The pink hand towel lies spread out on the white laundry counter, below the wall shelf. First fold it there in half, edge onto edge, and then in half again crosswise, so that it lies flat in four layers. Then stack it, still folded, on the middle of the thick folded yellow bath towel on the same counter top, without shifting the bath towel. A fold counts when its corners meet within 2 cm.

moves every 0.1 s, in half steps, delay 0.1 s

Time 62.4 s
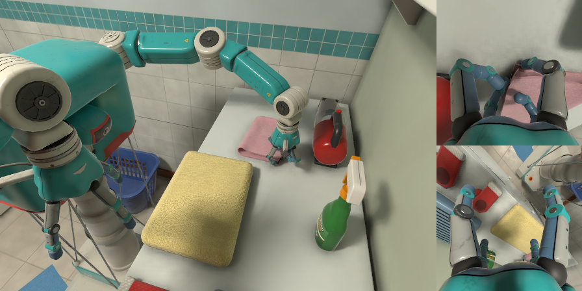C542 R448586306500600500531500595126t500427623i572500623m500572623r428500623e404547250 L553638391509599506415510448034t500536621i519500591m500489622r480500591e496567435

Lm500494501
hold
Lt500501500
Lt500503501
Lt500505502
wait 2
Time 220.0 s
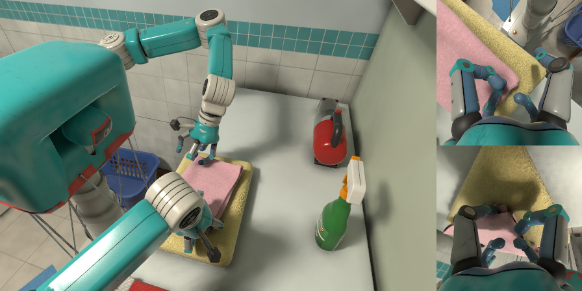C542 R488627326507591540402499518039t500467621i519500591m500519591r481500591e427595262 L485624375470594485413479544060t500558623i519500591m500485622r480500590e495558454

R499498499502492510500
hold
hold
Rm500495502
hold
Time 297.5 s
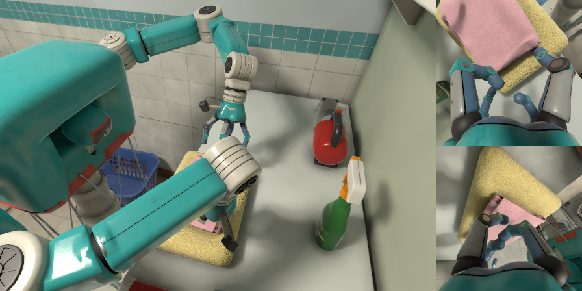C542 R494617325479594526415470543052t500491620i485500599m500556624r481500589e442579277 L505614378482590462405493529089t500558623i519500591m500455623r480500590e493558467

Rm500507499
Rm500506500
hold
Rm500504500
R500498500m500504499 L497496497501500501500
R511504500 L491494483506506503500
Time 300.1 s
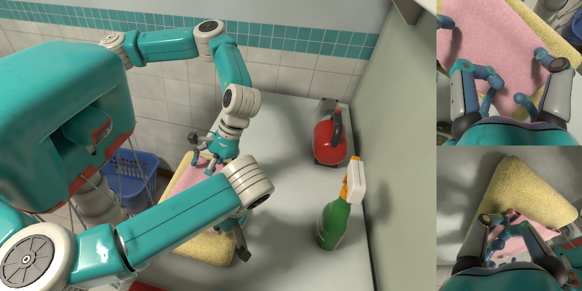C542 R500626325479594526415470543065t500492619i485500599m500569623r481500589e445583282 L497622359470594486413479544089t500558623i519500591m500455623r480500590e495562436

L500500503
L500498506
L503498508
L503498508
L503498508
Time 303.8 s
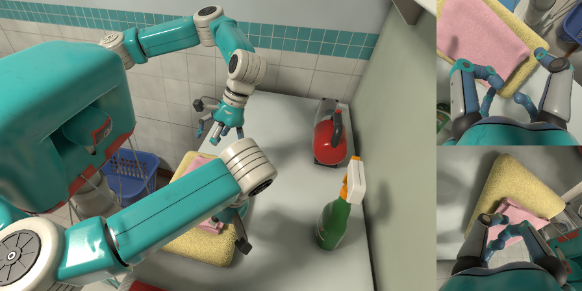C542 R499616324479594526415470543065t500491620i485500599m500569623r481500589e445578281 L500608372470594486413478544089t500558623i519500591m500456623r480500590e495555449

hold
R483476486497502497500t500508503i516500496m500471496r500500501 L496482521501496496500t500477505m500520484
R465454473493504496500t500509503i531500493m500452476e473464456 L496464545504490493500t500454504m500525471
R452440463491506495500m500456470e466452446 L493452562507488490500t500448499
R446438458490506493500i520500497r500500501e456450442 L492452572508486488500t500464496m500507483
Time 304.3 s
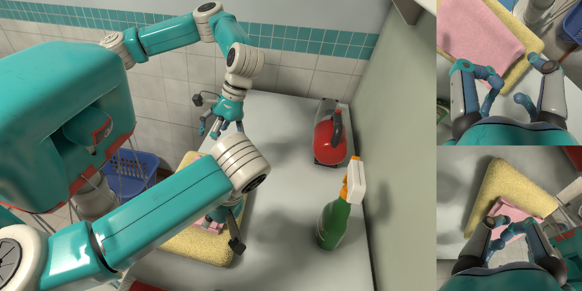C542 R496611321481595524415472545034t500496623i497500595m500543620r481500589e442575276 L500605376473595486411480540052t500539628i519500591m500473610r480500590e494552454

R442442454490506493500t500502500i509500498r500500501e447450442 L495454578510484490500
R439442451490508493500i504500498e445456445 L495456581508484488500m500500496
R433450445488508492500i504500499m500499496e440468447 L494464585510484487500t500495498
R432454444487508490500e432460450 L493468587510482487500t500497499
R430462443487508493500e421452453 L493474587511482488500
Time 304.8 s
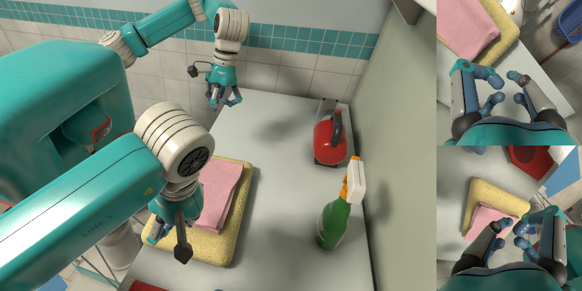C542 R482598309489598516417482553007t500500623i517500591m500520594r481500591e427563260 L500594396484598490405488527009t500503624i519500591m500480592r480500590e486542473

R432464444487508493500 L494474585511484488500
R436470448488508492500 L494480577510486490500
R442474454490506493500 L495482569507488490500
R452480460493506496500 L496486560507490493500
R461484469494504497500 L497488547505492494500
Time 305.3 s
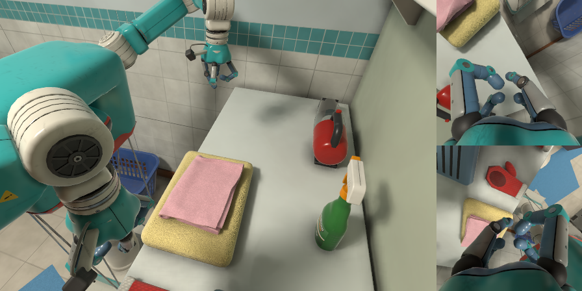C542 R463588292499600503420497561006t500500623i519500591m500520591r481500591e406554249 L499588420497600497401498510006t500500623i519500591m500480591r480500590e476540490

R478490482496502499500 L498492526503494497500
hold
R500496500
hold
Rt500499500
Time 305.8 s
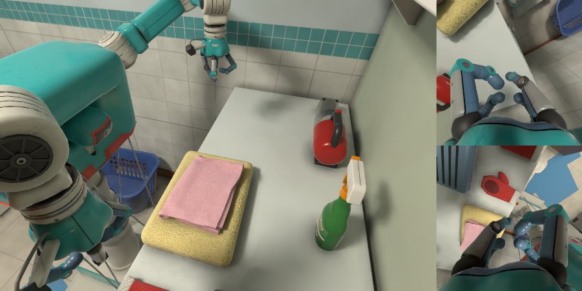C542 R458586288500600500422500562006t500500623i519500591m500520591r481500591e400553247 L499586427500600500400500506006t500500623i519500591m500480591r480500590e473540495

Rt500489504i503500509m500503509r497500509
Rt500467508i517500526m500517526r483500526
Rt500444504i540500532m500539532r461500532
Rt500440497i548500523m500548523r452500523
Ri535500509m500535509r464500509
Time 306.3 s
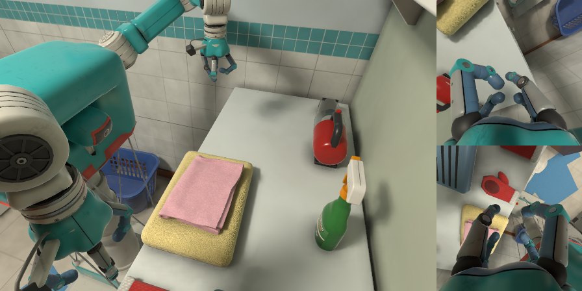C542 R458586288500600500422500562071t500459631i543500621m500543621r457500621e400553247 L498586427500600500400500506006t500500623i519500591m500480591r480500590e473540494

Rt500478493i520500499m500520499r480500500
Rr492500498
Rr496500499
Li500500501r500500501
Ri501500500 Lt500511504i503500510m500497509r497500510
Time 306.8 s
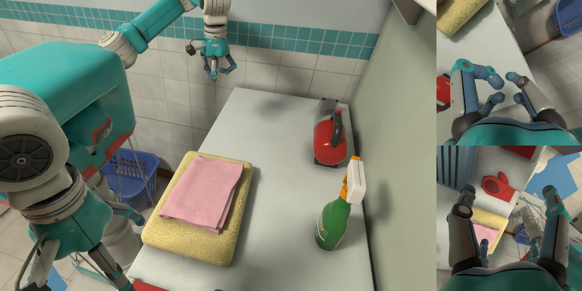C542 R458586288500600500422500562126t500427623i571500623m500572623r428500623e400553247 L498586427500600500400500506006t500500623i519500591m500480591r480500590e473540494

Lt500529507i517500526m500483526r483500527
Lt500553505i540500532m500461532r461500532
Lt500557498i548500522m500453522r453500522
Li535500508m500465508r465500508
Lt500525493i520500499m500480500r480500500
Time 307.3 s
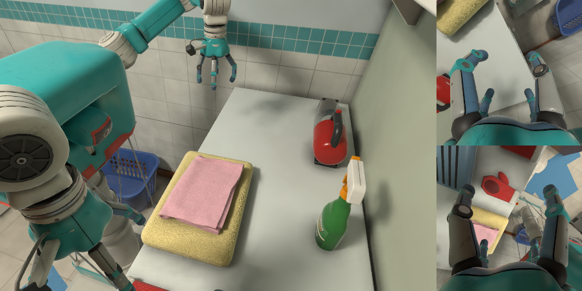C542 R458586288500600500422500562126t500427623i573500623m500572623r427500623e400553247 L498586427500600500400500506086t500548630i552500624m500448624r448500624e473540494

Lm500491499r492500499
hold
hold
hold
hold
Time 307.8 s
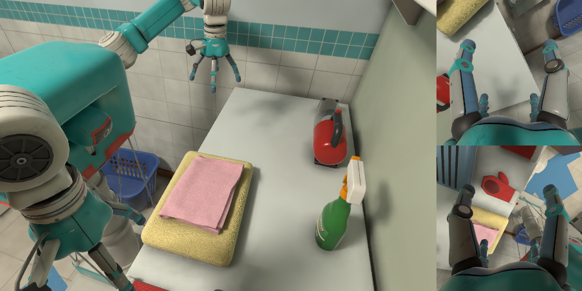C542 R458586288500600500422500562126t500427623i573500623m500572623r427500623e400553247 L498586427500600500400500506126t500573624i572500623m500427623r428500624e473540494

hold
hold
hold
hold
hold
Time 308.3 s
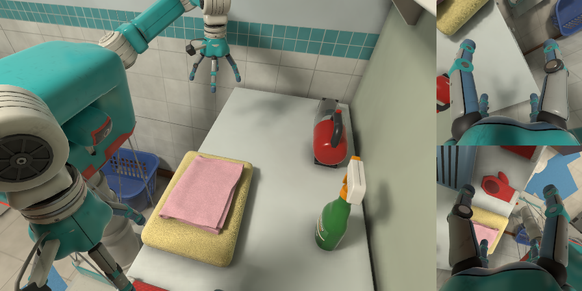C542 R458586288500600500422500562126t500427623i573500623m500572623r427500623e400553247 L498586427500600500400500506126t500573623i572500623m500427623r428500624e473540494

hold
hold
hold
hold
hold
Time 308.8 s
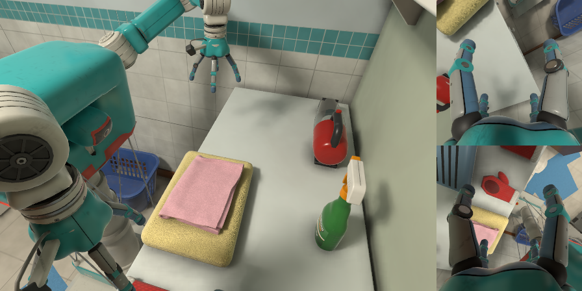C542 R458586288500600500422500562126t500427623i573500623m500572623r427500623e400553247 L498586427500600500400500506126t500573623i572500623m500427623r428500624e473540494

done
